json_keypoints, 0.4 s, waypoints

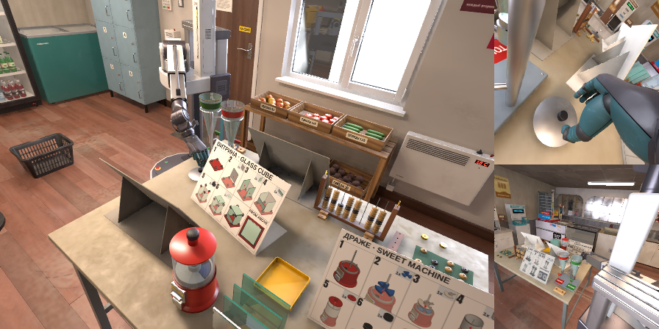R 290 712 75, -1 1 -100, -23 97 1, 60, tips 15 10 122, 21 85 123, 4 85 123, -13 86 120, -28 87 105. Base. Camera 878 1737 845, -55 -63 -55, -78 62 7
{"arm": {"points": [291.6, 710.9, 195.3, 299.6, 672.6, 74.9, 281.3, 750.9, 75.6], "thumb": [15.1, 9.5, 122.2], "index": [20.8, 84.9, 122.9], "middle": [3.5, 84.8, 123.2], "ring": [-12.7, 85.7, 119.7], "little": [-27.7, 86.6, 105.1]}, "base": [0.0, 0.0, 0.000]}

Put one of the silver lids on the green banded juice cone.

{"arm": {"points": [289.2, 712.4, 191.2, 298.1, 673.3, 71.1, 279.5, 751.6, 71.3], "thumb": [14.8, 9.2, 122.0], "index": [20.6, 84.9, 122.9], "middle": [3.5, 84.9, 123.2], "ring": [-12.7, 85.8, 119.7], "little": [-27.6, 86.1, 105.4]}, "base": [0.3, -0.2, 0.000]}
